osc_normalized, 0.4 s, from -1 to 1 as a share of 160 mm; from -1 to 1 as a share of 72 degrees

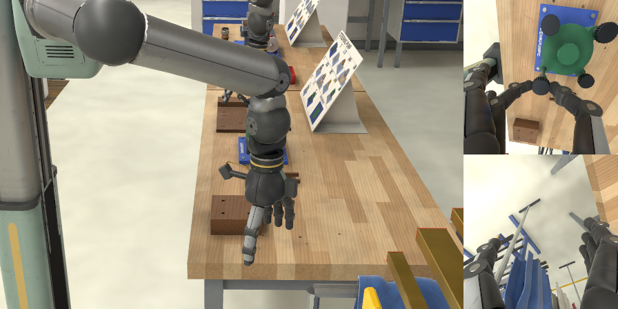R 477 -413 191, 1 2 -100, 43 90 3, 122, tips 0 -71 144, 23 69 147, 0 69 147, -23 69 147. L 468 366 193, -9 0 -100, 99 5 -9, 21, tips 0 20 144, 23 -78 145, 0 -18 146, -23 -78 145. Base. Camera 415 -1407 806, 0 91 -41, 100 1 1

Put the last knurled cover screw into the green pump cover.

[0.000, 0.000, 0.000, 0.000, 0.000, 0.000, -0.94, 0.000, 0.000, 0.000, 0.000, 0.000, 0.000, 0.000, 0.000, 0.000, 0.000, 0.000, 0.000, -0.001, 0.000, -0.062, 0.000, 0.000, 0.000, 0.91, 0.000, 0.000, 0.000, 0.000, 0.000, 0.000, 0.000, 0.000, 0.000, 0.000, 0.000, 0.000, 0.000, 0.000, 0.000]
